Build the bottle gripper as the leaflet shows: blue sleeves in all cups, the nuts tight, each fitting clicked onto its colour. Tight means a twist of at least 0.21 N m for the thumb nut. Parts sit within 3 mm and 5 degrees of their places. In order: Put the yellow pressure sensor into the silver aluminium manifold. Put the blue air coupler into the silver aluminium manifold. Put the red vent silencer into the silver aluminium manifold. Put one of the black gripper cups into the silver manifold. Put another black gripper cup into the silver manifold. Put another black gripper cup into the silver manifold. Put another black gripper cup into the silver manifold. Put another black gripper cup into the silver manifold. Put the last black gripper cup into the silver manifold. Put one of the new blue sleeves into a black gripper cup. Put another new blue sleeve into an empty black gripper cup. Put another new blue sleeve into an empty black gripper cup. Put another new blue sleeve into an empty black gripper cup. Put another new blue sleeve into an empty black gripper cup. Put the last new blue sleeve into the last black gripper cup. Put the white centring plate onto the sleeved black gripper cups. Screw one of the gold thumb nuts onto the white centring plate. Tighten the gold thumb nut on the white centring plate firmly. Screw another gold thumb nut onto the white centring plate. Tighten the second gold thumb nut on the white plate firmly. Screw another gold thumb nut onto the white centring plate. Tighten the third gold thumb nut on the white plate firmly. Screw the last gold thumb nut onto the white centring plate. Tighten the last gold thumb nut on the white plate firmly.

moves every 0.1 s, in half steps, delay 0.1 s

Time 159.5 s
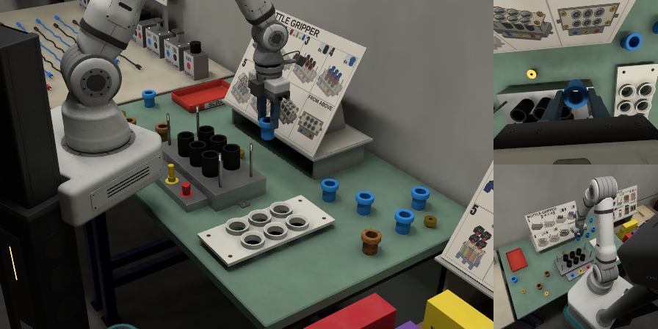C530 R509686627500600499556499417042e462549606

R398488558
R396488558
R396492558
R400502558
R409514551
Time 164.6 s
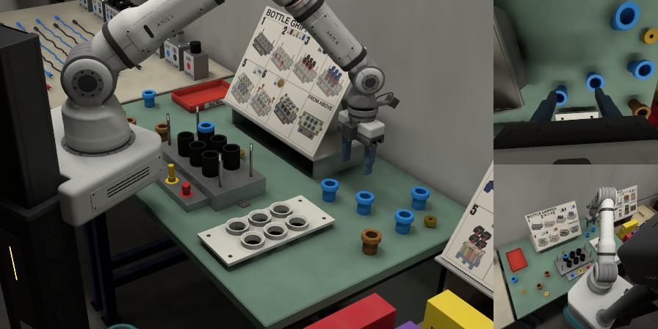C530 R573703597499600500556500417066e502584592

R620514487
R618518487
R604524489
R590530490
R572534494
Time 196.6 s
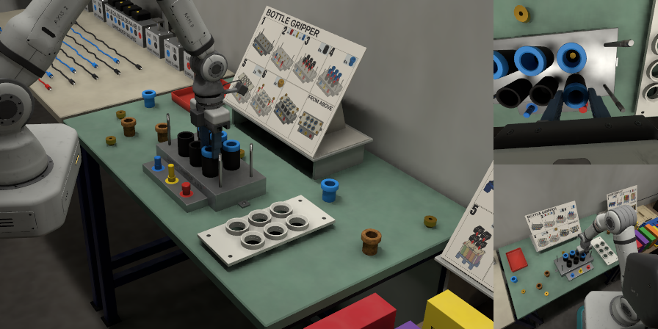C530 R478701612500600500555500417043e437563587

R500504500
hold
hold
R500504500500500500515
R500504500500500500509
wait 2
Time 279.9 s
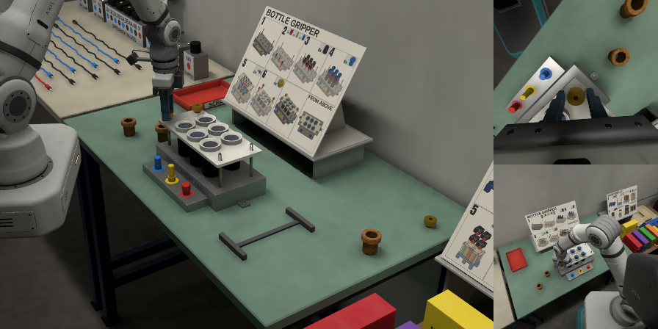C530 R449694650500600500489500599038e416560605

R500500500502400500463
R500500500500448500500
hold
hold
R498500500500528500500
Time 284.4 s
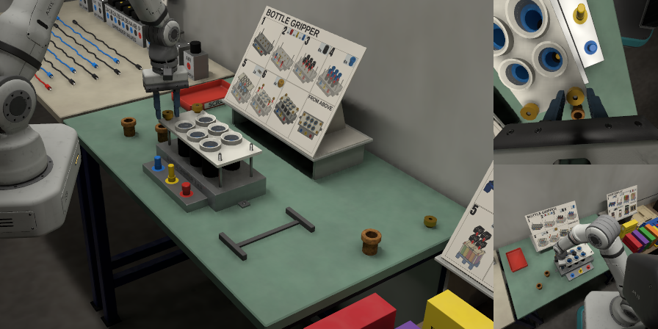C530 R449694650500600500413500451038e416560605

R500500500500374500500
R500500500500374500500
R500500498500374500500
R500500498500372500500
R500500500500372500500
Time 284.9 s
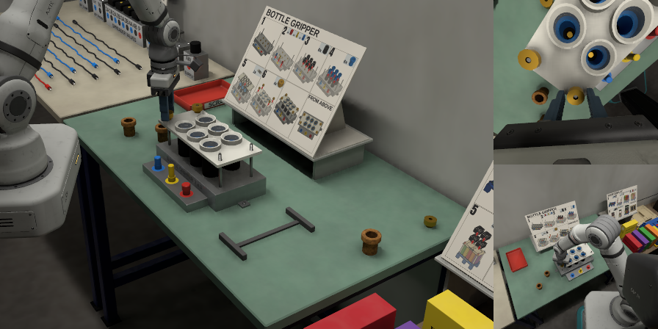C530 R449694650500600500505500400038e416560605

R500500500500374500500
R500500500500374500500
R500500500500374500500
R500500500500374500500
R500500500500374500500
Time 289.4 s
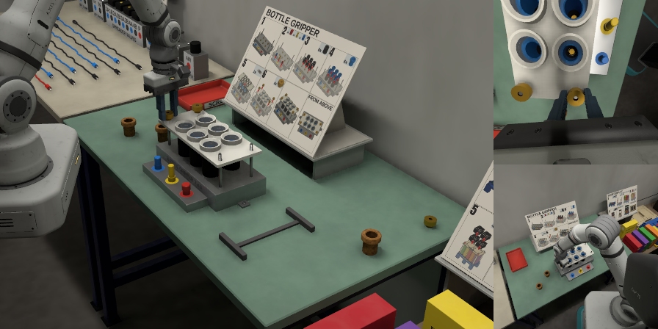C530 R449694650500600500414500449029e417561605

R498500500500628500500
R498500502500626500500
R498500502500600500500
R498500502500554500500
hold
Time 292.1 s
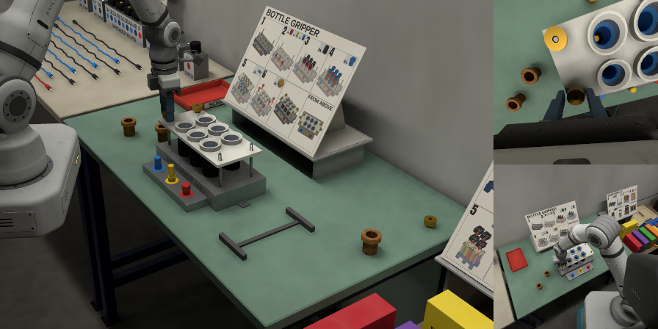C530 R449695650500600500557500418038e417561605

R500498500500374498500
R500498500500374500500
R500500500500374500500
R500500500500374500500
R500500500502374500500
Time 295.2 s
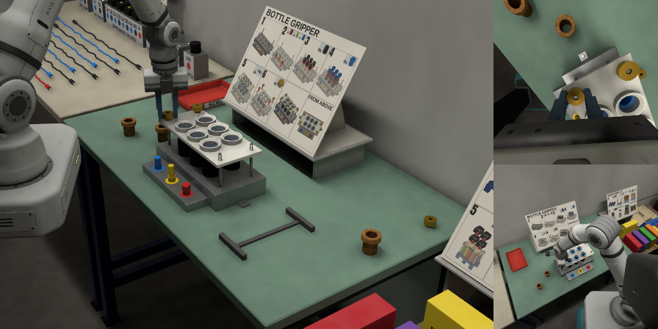C530 R449695650500600500600500494029e416561605

R498500498500626500500
R498500498500626500500
R498500498500626500500
R498500498500626500500
R498500498500628500500
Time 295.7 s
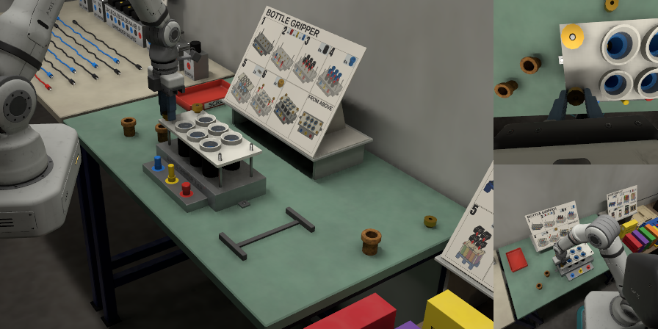C530 R449695650500600500540500408029e416561605

R498500498500628500500
R498500500500626500500
R498500500500626500500
R498500500500626500500
R498500500500626500500
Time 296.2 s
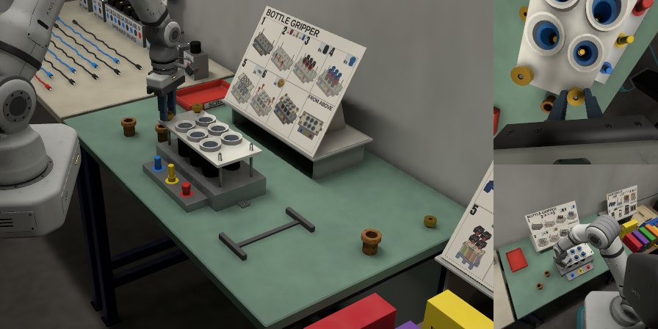C530 R449695650500600500435500424029e417561605

R498500500500626500500
R498500500500628500500
R498500500500628500500
R498500500500600500500
R498500500500552500500
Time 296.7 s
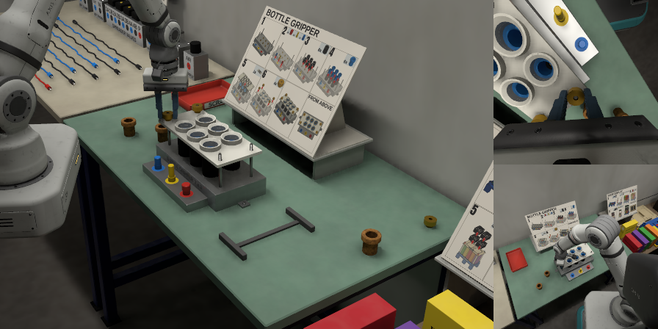C530 R449695650500600500403500523029e417561605

hold
hold
hold
R498500500500500500514
R498500500500500500509
hold
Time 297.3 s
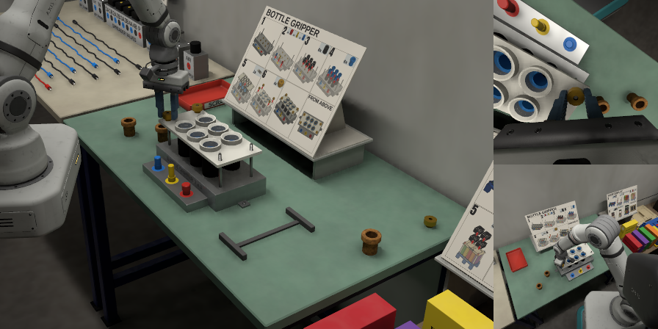C530 R449695650500600500407500536032e417561605

R500500500
R502500500500474500500
R500500500500428500500
R500500500500390500500
R500500500500376500500
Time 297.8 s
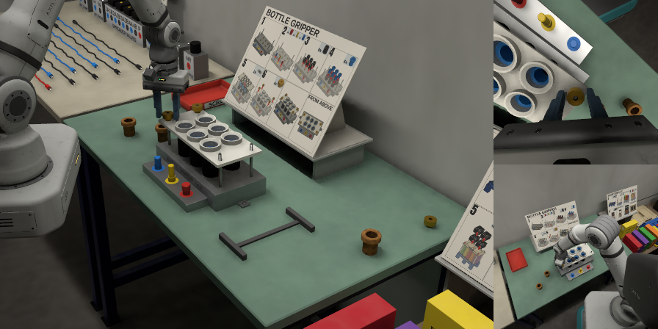C530 R449695650500600500400500505038e417561605

R500498500500376500500
R500498500500376500500
R500500500500376500500
R500500500500376500500
R500500500500376500500
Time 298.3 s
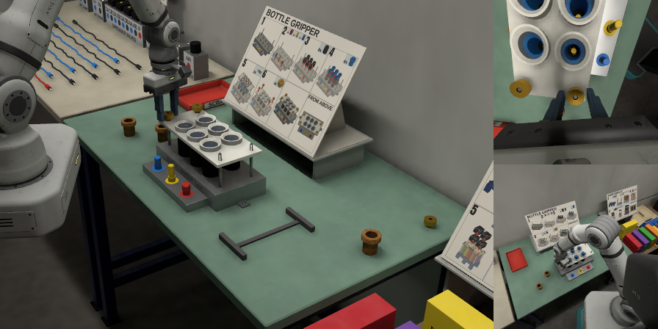C530 R449695650500600500449500414038e416561605

R500500500500376500500
R500500498500376500500
R500500500500376500500
R500498500500400500463
R500500500500448500500
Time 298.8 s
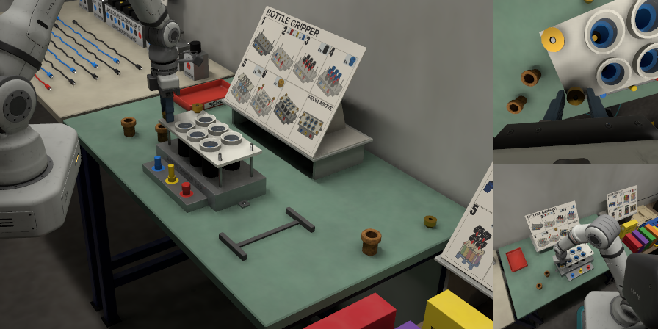C530 R449695650500600500552500415038e416561605

R500500500500484500500
hold
hold
hold
R500500500500526500500
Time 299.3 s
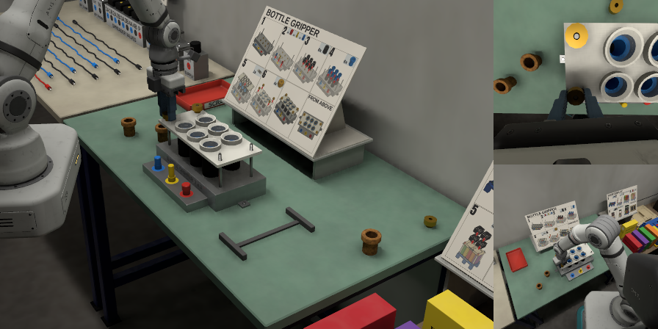C530 R449695650500600500563500423029e417561605

R500500500500570500500
R500500500500606500500
R500500500500618502500
R500500500500620502500
R500500500500620502500
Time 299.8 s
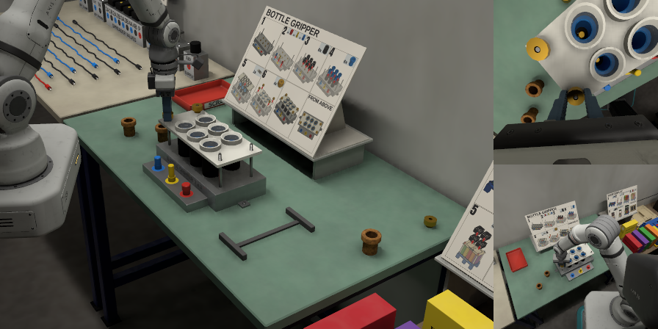C530 R449695650500600500486500401029e417561605

R500500500500620500500
R500500500500620500500
R500500500500620500500
R500500498500620500500
R500500498500620500500
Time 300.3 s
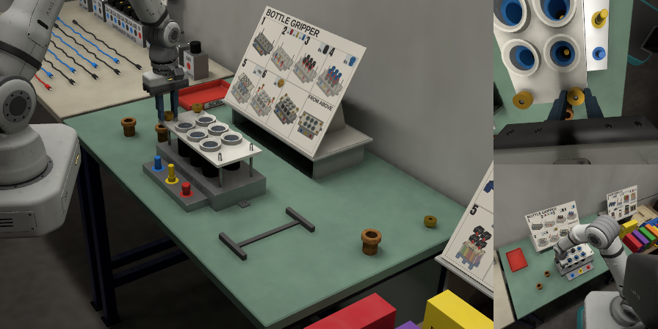C530 R449695650500600500407500463029e417561605

R500500498500620500500
R498500498500594500500
R498500498500550500500
hold
hold
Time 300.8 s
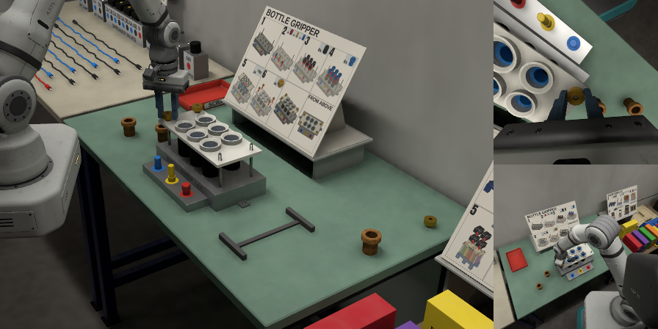C530 R449695650500600500404500527029e417561605

hold
R498500498500500500516
hold
hold
hold
hold
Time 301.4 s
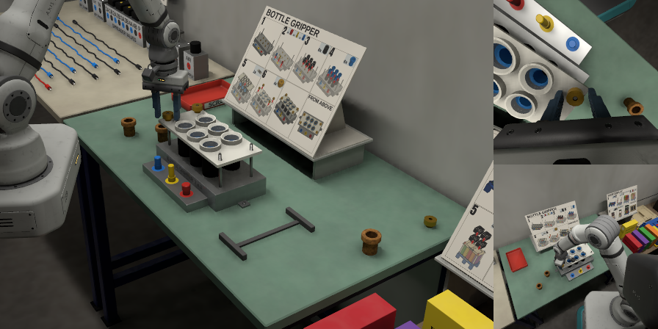C530 R448695650500600500404500527045e416561605

hold
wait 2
R500476500
R506452501500494500500
R536444504502464500500
R567454507504432501508
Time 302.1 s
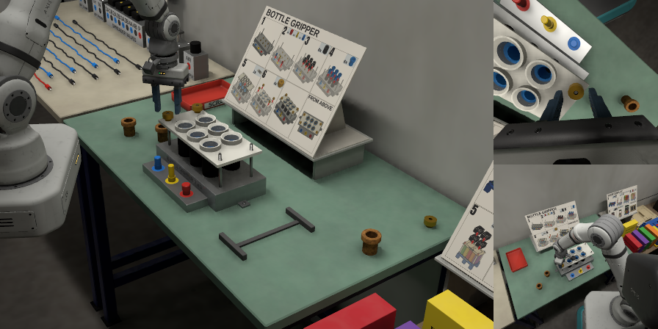C530 R451688650501600500402501518045e415558602

R593474512504414501500
R601486512504410501500
R603496511502408502500
R605502511504408501500
R603516509504408501500
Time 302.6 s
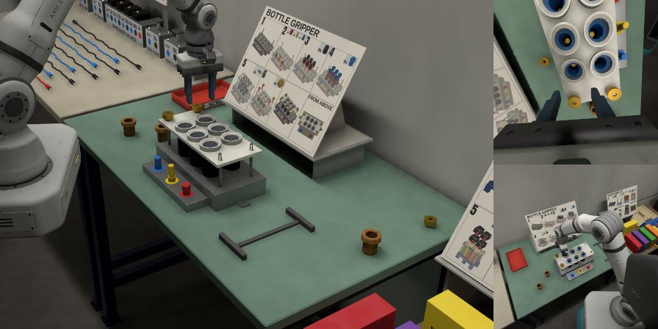C530 R476684653497600503418499443053e428565601

R596530509504408501500
R580554508502408502500
R565574508502408502500
R542592503501410504500
R523598501501410504500
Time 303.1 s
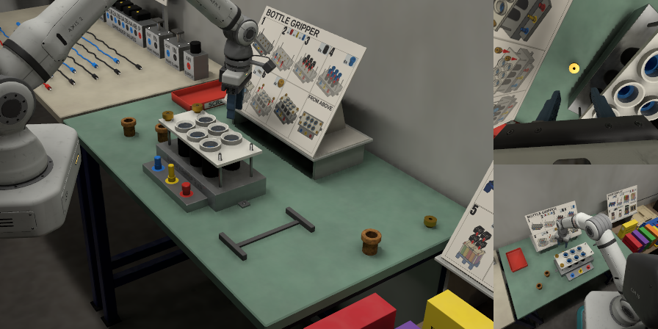C530 R495699655492600501483500401053e443583607

R508602498500412502500
R502596500500416502500
R498574498500436502500
R500548500500456500500
R500520498500478500500
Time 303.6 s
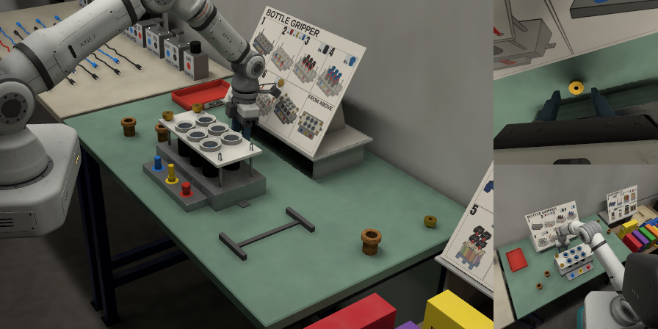C530 R496720655490599496544500410053e449599612

hold
R500500500
R500500500
hold
R500504500500504500490
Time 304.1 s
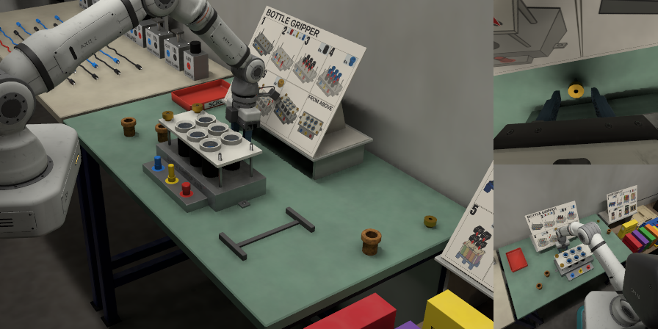C530 R496721655490599495547500412053e449600613

R500514498500508500500
R500524498500508500500
R500528498
R500522500
hold
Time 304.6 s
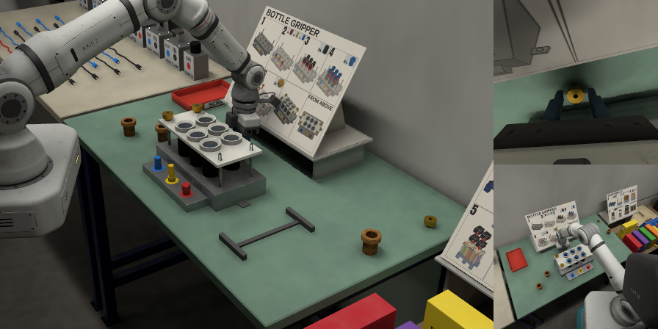C530 R496726655490599495543500410043e450603613

hold
R498500500500500500460
R498500500500500500460
R500500500500500500460
R500498500500500500462
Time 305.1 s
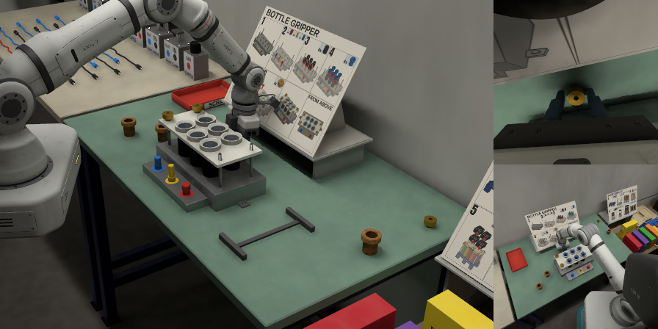C530 R496726655490599495543500410029e450603613

hold
hold
R500496500
R500476500
R500452498
R500436498
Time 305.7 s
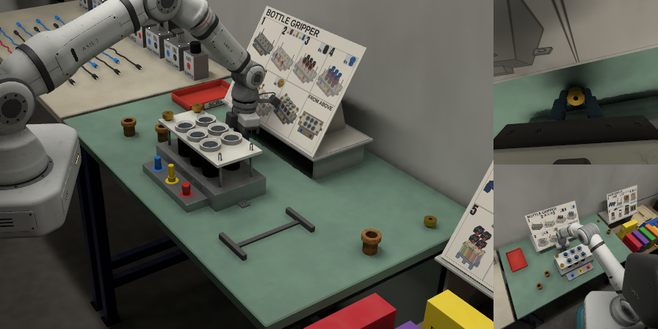C530 R496722655490599496543500410029e449600613

R500440498
R500462500
hold
R498498500
hold
hold
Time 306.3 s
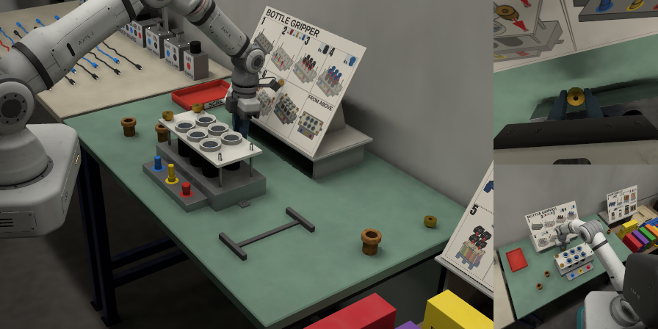C530 R496713655490599495543500410029e447595611

hold
R500486500
R500468498
R499438496500498500500
R498414490500496500500
R497402478500494500500
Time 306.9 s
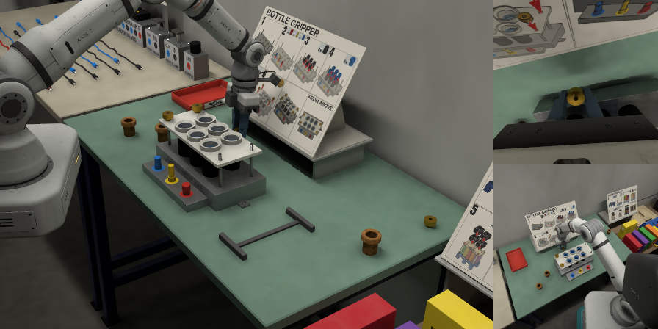C530 R496705654490599495544500410029e445587609

R493404461500494500500
R488416437500494500500
R484430420500494500500
R481450406
R479466400498496500500
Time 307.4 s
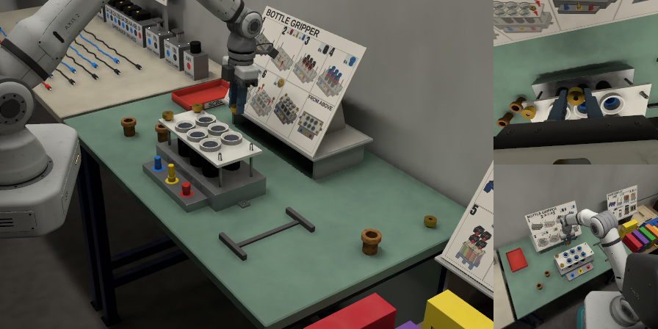C530 R493684640491600496549501413029e438569596

R480478396498494500500
R480480394498494500500
R480482394500494500500
R478484394500494500500
R479492398498494500500
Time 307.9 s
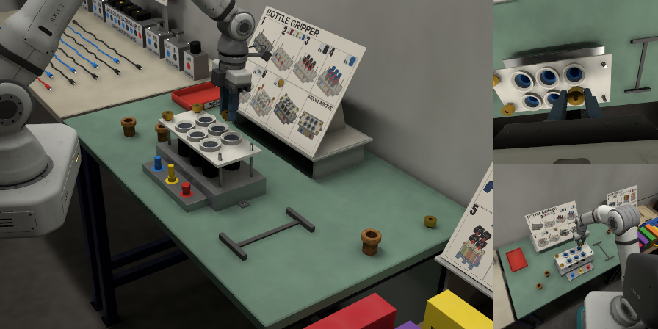C530 R488679614491600495553501415029e432557581

R481500406498496500500
R487510433
R493516461500498500500
R496512484
hold
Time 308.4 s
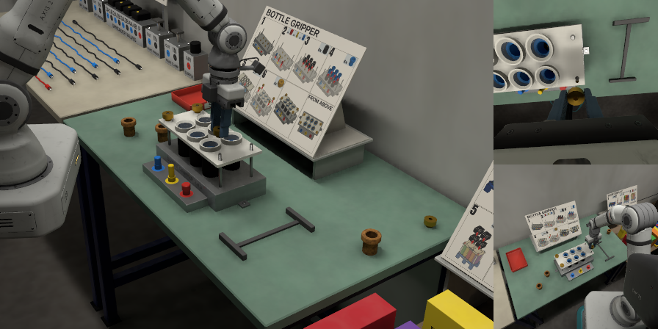C530 R485680596491599495555500417029e431554574

R500500500
hold
hold
R500514500
R500528500
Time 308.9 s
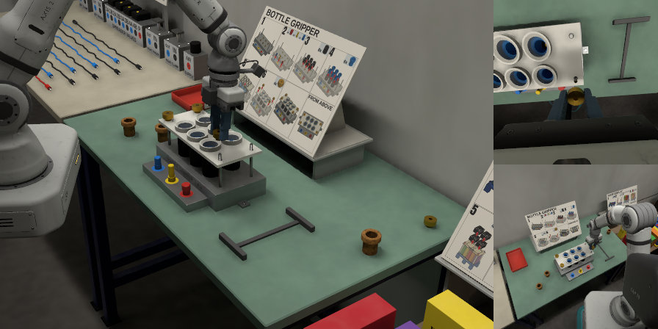C530 R485681596491599495555500417029e431554574

R502542502
R502544502
R500540500
R500532500
R500524500
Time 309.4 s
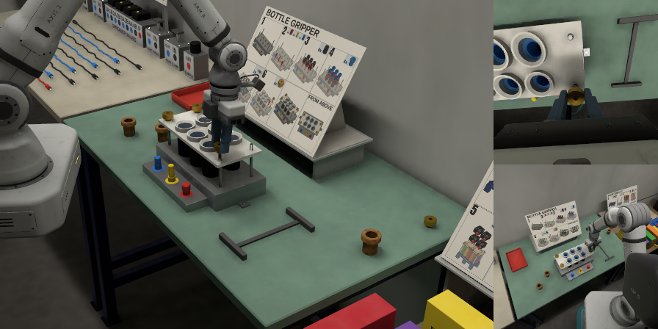C530 R485691596491599495555500417029e437559577

R500518500
R500510500
hold
hold
R500504500500500500514
R500504500500500500512
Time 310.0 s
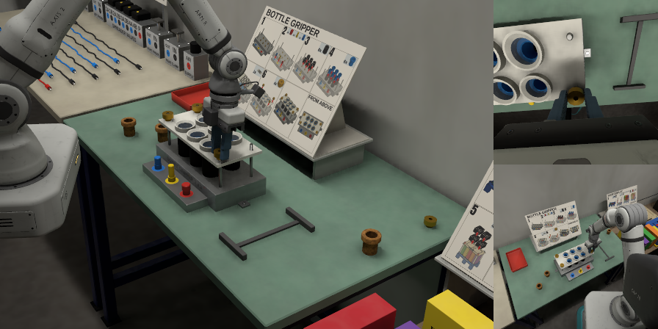C530 R485694596491599494555500417029e439560577

hold
hold
hold
hold
R500498500502500498500
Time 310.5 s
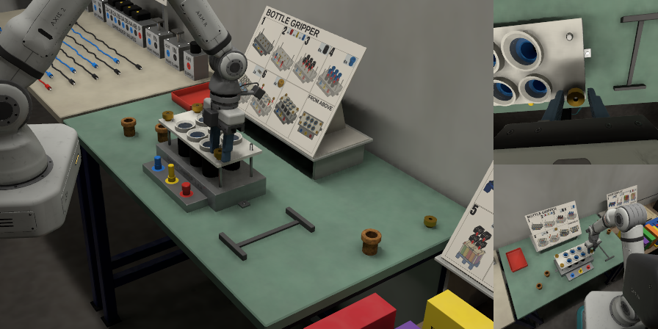C530 R485694596491599494555500417041e439561578

R500498500505500493500
R500496500508500488500
R500496500507500486500
R500498500506474490500
R500498502505428495500
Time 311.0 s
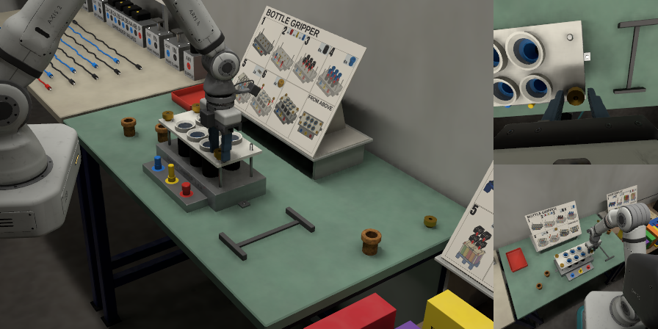C530 R485693596500600499560500420041e436558576

R500500500502390500500
R500500500500378500500
R500500500500376500500
R500500500500376500500
R500500498500374500500
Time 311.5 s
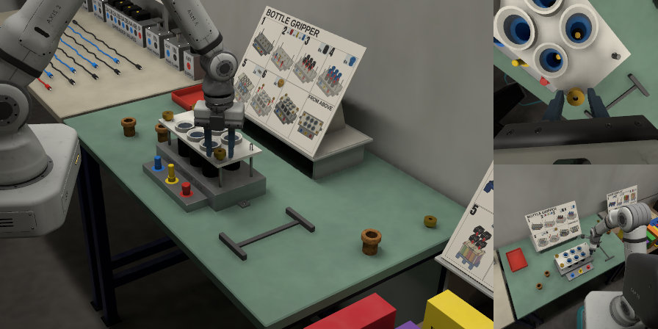C530 R485694596500600500600500509041e436558576

R500500500500374500500
R500500500500376500500
R500498500500376498500
R500500500500376500500
R500500500500376500500
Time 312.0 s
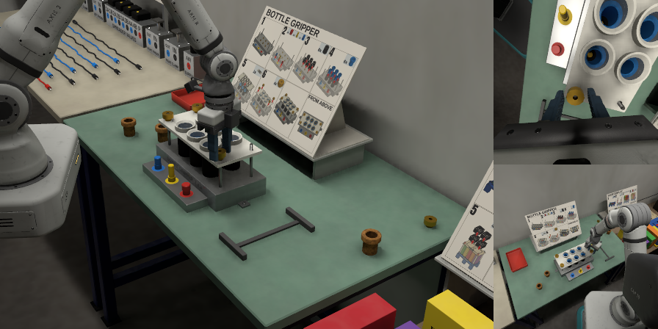C530 R485693596500600500537500593041e436558576

R500500500500402500460
R500498500500448500500
hold
R500500500
hold
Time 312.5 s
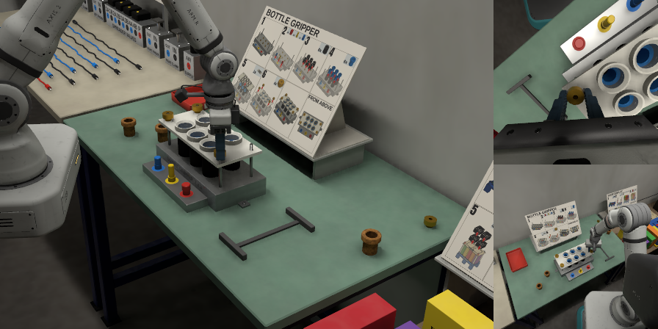C530 R485693596500600500493500600029e436558576

hold
R500500500502526500500
R500502500502572500500
R500502500500610500500
R500502500500624500500
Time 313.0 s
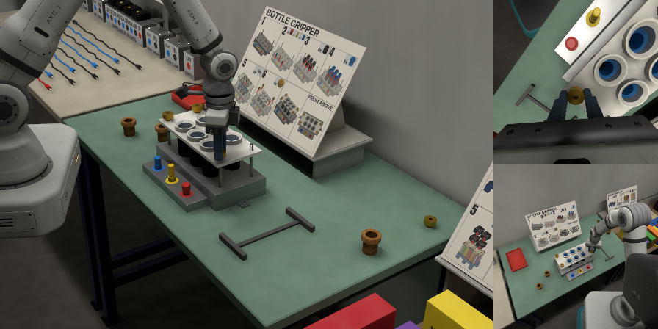C530 R485693596500600500535500594029e436558576

R500502502500626500500
R500502502500624500500
R500502502500624500500
R500502502500626500500
R500502502500626500500
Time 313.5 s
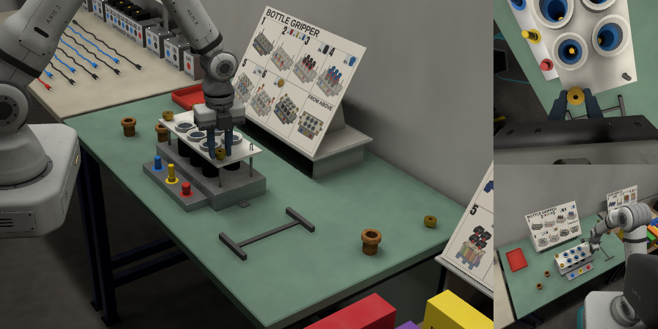C530 R485693596500600500599500512029e436558576

R500502502500626500500
R500502502500626500500
R500502502500626500500
R502502502500624500500
R502502502500624500500
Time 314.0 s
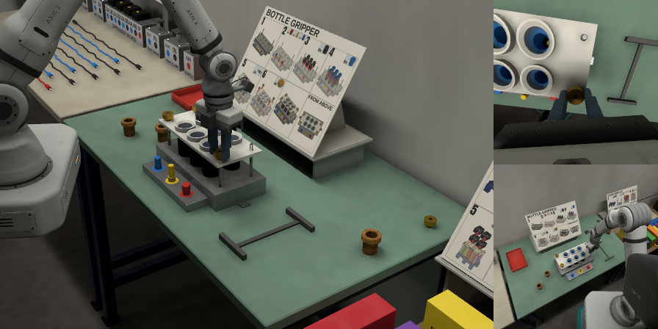C530 R485693596500600500556500417029e436558576

R502502502500626500500
R502502502500626500500
R502502502500626500500
R502502502500626500500
R502502500500626500500
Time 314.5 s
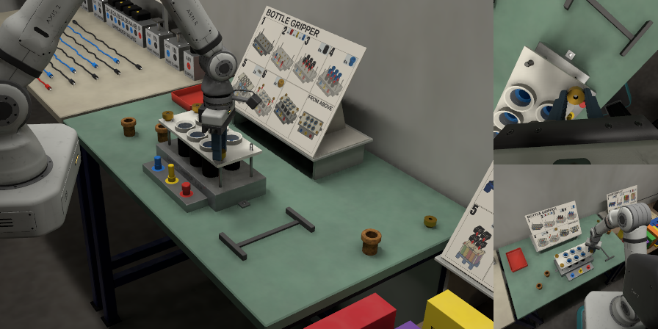C530 R485694596500600500452500412029e436558576

R502502500500624500500
R502502500500624500500
R502502500500626500500
R502502500500626500500
R502502500500626500500
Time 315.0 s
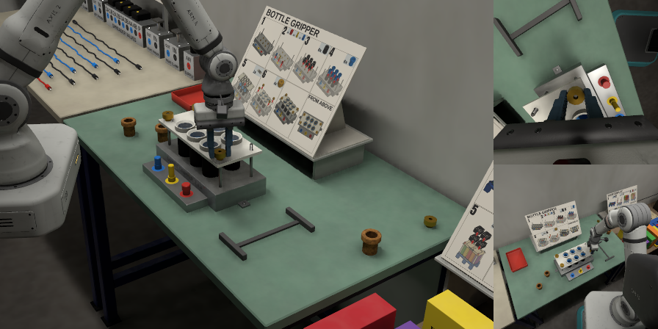C530 R485694596500600500400500502029e436558576

R502502500500626500500
R500502500500626500500
R500502500500598500500
R500502500500552500500
hold
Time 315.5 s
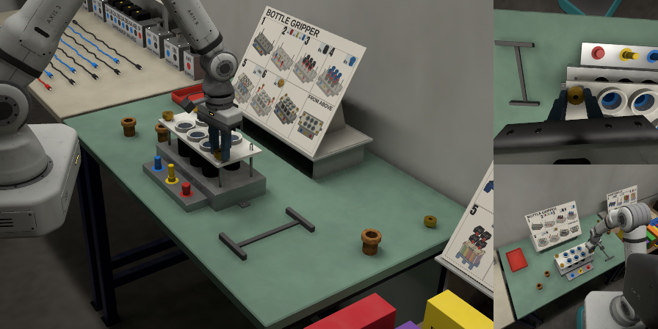C530 R485694596500600500438500578029e436558576

hold
hold
R500502500500500500515
R500502500500500500509
hold
hold
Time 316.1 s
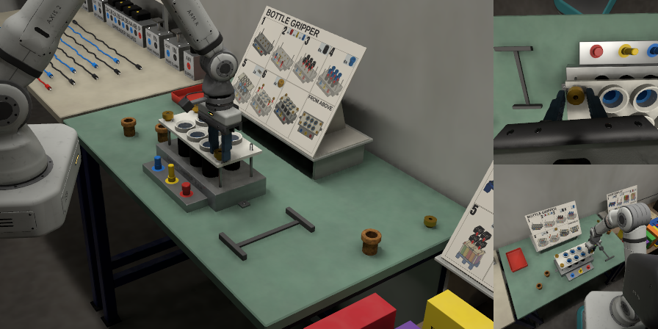C530 R485694596500600500439500579038e436558576

R500498500500474500500
R500498500500426500500
R500500500500390500500
R500500500500376500500
R500500500500374500500
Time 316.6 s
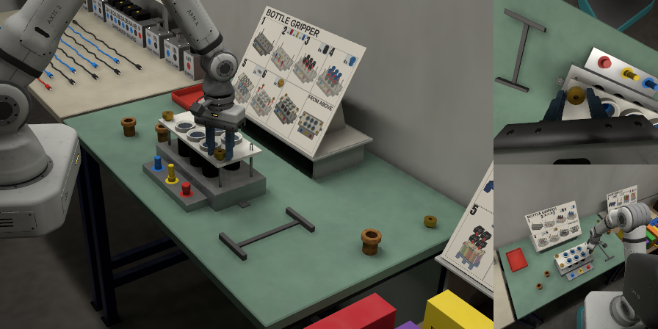C530 R485694596500600500403500526038e436558576

R500498500500374500500
R498500498500374500500
R498500498500374500500
R500500500500374500500
R502498500500374500500
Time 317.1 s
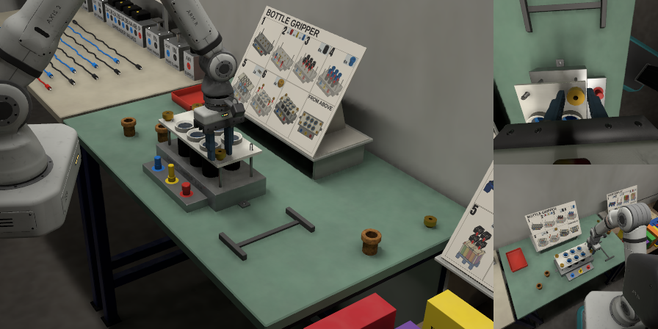C530 R485694596500600500434500425038e436558576

R500500500500372500500
R500500500500372500500
R500500500500374500500
R500500500500374500500
R500500500498374500500
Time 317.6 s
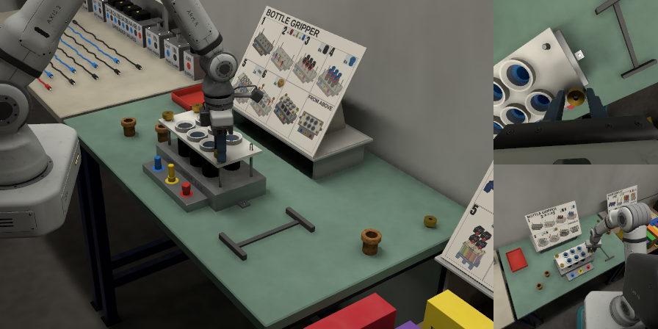C530 R485694596500600500538500407038e436558576

R500500500498374500500
R500500500500374500500
R498500500500374500500
R498498500500374500500
R500498500500374500500
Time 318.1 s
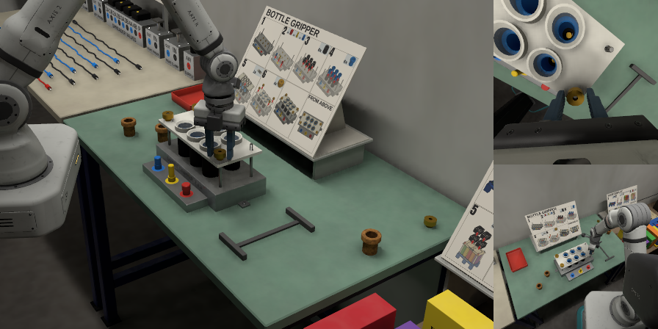C530 R485694596500600500600500492038e436558576

R500500500500374500500
R500500498500374500500
R500500500500374500500
R500500500500374500500
R500500500500374500500
